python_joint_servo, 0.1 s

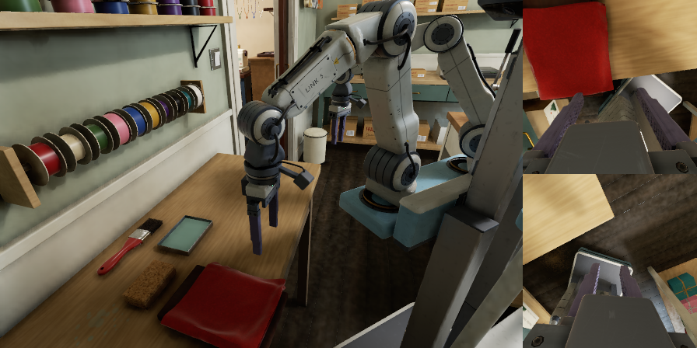R joints -34 24 97 0 60 21, 636 60 133, -1 0 -100, 23 -97 0, 30. L joints 93 12 111 0 57 -51, 260 553 147, 0 0 -100, 67 -74 0, 80. Torso joints 687. Camera -152 741 537, 80 -36 -48, -43 -90 -4
right.servo_j([-0.598, 0.413, 1.689, 0.007, 1.045, 0.361])
right.gripper.move(0.030)
left.servo_j([1.626, 0.215, 1.935, 0.003, 0.991, -0.896])
left.gripper.move(0.080)
torso.move(0.687)

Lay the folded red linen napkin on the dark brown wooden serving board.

finish()
